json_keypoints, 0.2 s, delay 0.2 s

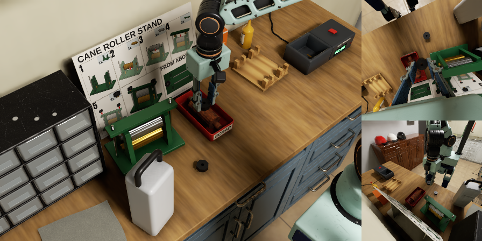R 496 36 1028, 0 0 -100, 18 98 0, 34. Base. Camera -9 615 1876, 45 -44 -77, -68 -73 1
{"arm": {"points": [495.7, 35.9, 1148.4, 490.5, 9.3, 1028.4, 500.5, 62.5, 1028.3]}, "base": [0.0, 0.0, 0.000]}

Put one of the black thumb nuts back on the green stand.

{"arm": {"points": [555.4, 59.4, 1172.1, 557.4, 37.1, 1052.1, 553.7, 81.7, 1052.1]}}
